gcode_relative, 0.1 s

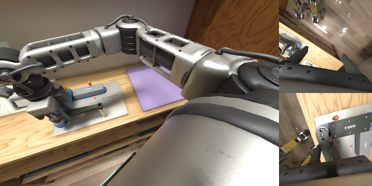R 412 35 103, 1 0 -100, 92 -39 1, 30. L 300 310 353, 0 0 -100, 0 100 0, 110. Base. Head -42 50. Camera 97 -52 433, 48 -43 -77, -67 -74 0

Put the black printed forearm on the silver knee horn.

T1 G91 G1 X0.3 Y0.0 Z-0.9 A0.0 B0.0 C0.0 S0.3
